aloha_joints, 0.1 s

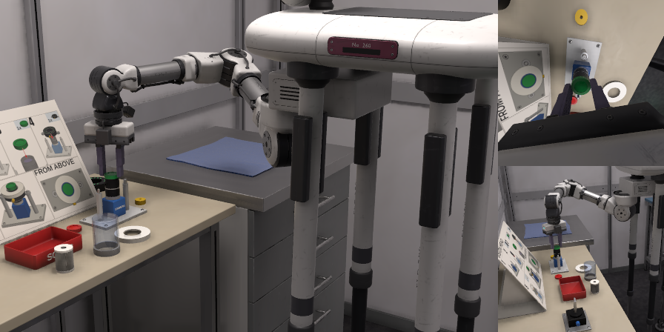R joints 41 109 -84 112 -70 88 -38, 661 136 122, 0 1 -100, -94 -35 0, 34. Torso joints 593. Base. Camera -526 1405 644, 51 -81 -29, -85 -53 0
[0.720, 1.898, -1.460, 1.962, -1.221, 1.540, -0.668, 0.31, 0.593, 0.000, 0.000, 0.000]

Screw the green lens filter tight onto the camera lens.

[0.721, 1.907, -1.465, 1.958, -1.210, 1.534, -0.138, 0.27, 0.593, 0.000, 0.000, 0.000]
